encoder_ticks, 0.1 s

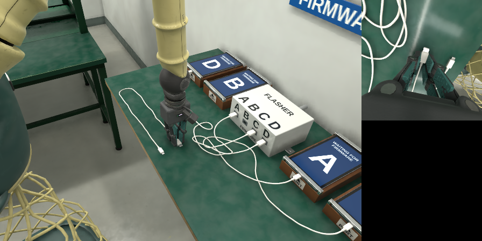R joints 129 -5 4 124 2 -4 103, 566 -166 839, 0 0 -100, -99 15 0, 15. Torso joints 705. Base. Camera 158 -675 1503, 48 57 -67, 76 -65 0
3510,1988,2092,3464,2076,2003,3219,15,705,0,0,2048

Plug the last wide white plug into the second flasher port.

3540,1995,2093,3473,2055,1982,3190,0,705,0,0,2048
